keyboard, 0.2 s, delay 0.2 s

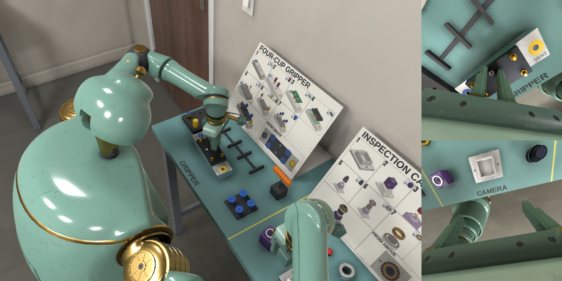R 184 832 372, -1 100 0, 50 0 -87, 110. L 18 968 881, 0 100 0, -43 1 -90, 18. Base. Camera 1828, 0 73 68, 100 0 0

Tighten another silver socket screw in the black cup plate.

L> x13
